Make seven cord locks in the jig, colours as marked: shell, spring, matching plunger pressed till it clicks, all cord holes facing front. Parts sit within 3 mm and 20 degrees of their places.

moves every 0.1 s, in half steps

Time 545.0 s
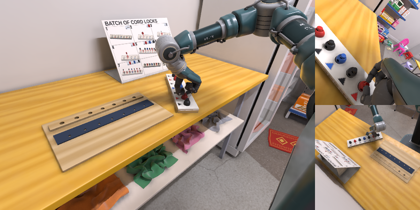C532 R528581404500600500592500539002t518534606i519557608m507545563r490543556l478542551e581505395

Rt500497501i500502500
Rt500496501i500503500
Rt500494501i499507500m500499504r500499502l500499502
Rt500497499m500498507r500498506l500499503
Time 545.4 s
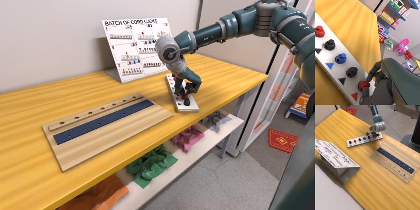C532 R528581404500600500592500539009t518529607i519561608m507545563r490543556l478541551e581506395

Rm500498508r500499505l501497504
Rt500501500m500500506r500499503l501499505
Rm499501505r500500502l500500503
R499496497r500500502l500500503
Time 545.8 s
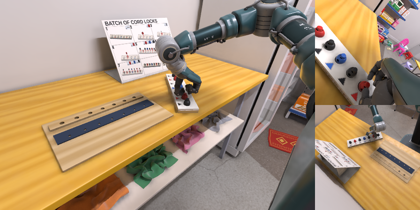C532 R528581404500600500592500539011t518528607i518565608m507543572r490541561l479540557e581506395

R499492497r500500502
R499484497m500500501r500500502l501499502
R498466495r500500502
R494444493502500501500r500500502
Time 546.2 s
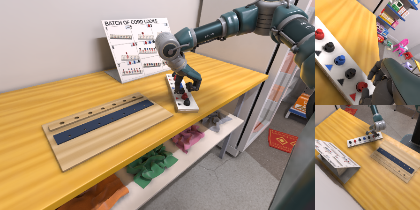C532 R528577404500600500592500539011t518529607i518566608m506544574r490541564l479539559e581504395

R481430488
R462430477r500499501e467450481
R449438467e451444477
R447448462e448448473
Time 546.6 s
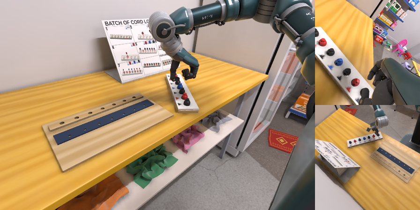C532 R521563400500600501592500539011t518529607i518566608m506544574r490540566l479539559e576494391

R455462467e455456474
R469474476
R482486486
hold
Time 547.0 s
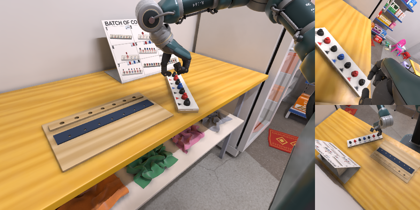C532 R514557395500600501592500539011t518529607i518566608m506544574r490540566l479539559e568488387

hold
hold
hold
hold
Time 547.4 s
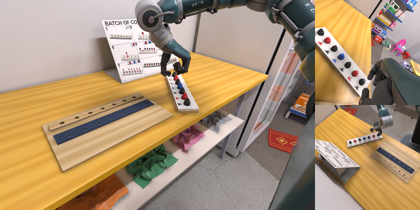C532 R514557395500600500592500539011t518529607i518566608m506544574r490540566l479539559e568488387

hold
hold
hold
hold
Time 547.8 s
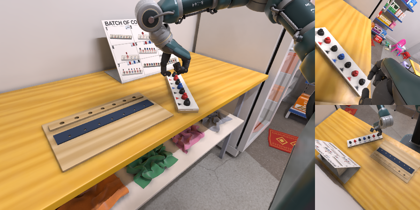C532 R514557395500600500592500539011t518529607i518566608m506544574r490540566l479539559e568488387

done
